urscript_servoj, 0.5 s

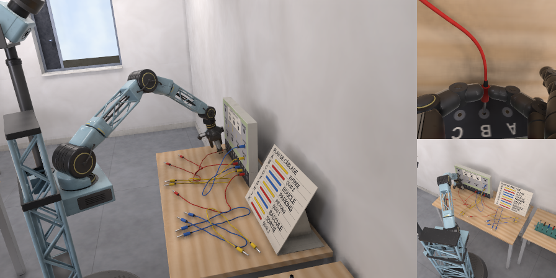R joints -23 56 -13 74 11 36 -60, 920 227 34, 26 1 -96, 34 93 11, 6, tips 0 -17 158, 30 95 176, 0 12 161, -30 96 176. Torso joints 471. Base. Camera -82 -1439 888, 45 81 -37, 86 -51 -7
servoj([-0.4026, 0.9750, -0.2197, 1.2956, 0.2000, 0.6299, -1.0552])
rq_move(246)
set_thumb([0.000, -0.017, 0.158])
set_index([0.030, 0.095, 0.176])
set_middle([0.000, 0.012, 0.161])
set_ring([-0.030, 0.096, 0.176])
set_torso([0.471])
set_base([0.000, 0.000, 0.0000])

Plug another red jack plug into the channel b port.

servoj([-0.3979, 0.9859, -0.2221, 1.2732, 0.2000, 0.6418, -1.0488])
rq_move(255)
set_thumb([0.000, -0.003, 0.149])
set_index([0.030, 0.096, 0.176])
set_middle([0.000, -0.009, 0.148])
set_ring([-0.030, 0.095, 0.176])
